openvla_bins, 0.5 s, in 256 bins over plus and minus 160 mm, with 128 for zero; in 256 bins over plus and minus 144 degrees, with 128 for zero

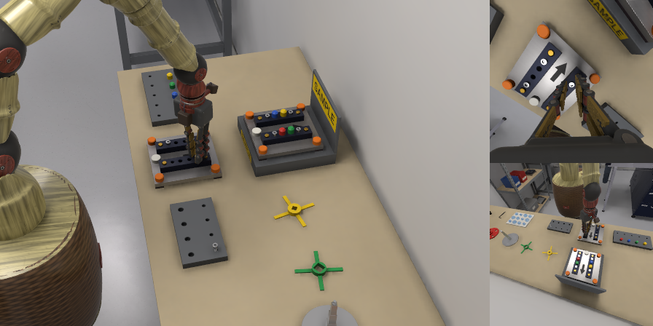R -131 -31 1810, 0 72 69, 84 37 -39, 19. Base. Camera 1298, 0 -72 -69

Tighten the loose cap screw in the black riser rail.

128 128 127 128 89 91 36 128 128 128
